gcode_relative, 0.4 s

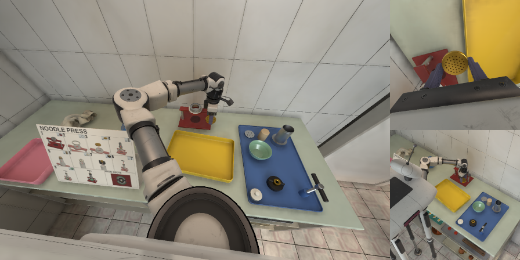R 779 -26 945, -1 0 -100, -100 3 1, 59. Base. Camera 246 8 1472, 64 7 -77, 11 -99 0

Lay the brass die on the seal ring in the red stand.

G91 G1 X76.6 Y70.0 Z20.9 A0.0 B0.0 C0.0 S52.7
